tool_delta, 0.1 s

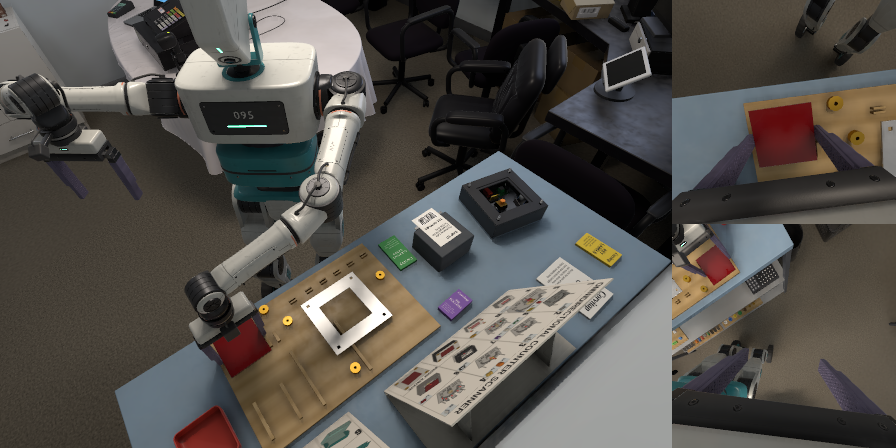R -579 624 626, 0 100 0, -100 0 9, 128. L -302 907 365, 0 100 0, 81 0 59, 109. Base. Camera 930, -6 78 62, 100 7 0

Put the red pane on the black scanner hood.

R500500500 L499502479500500501488 B500500500
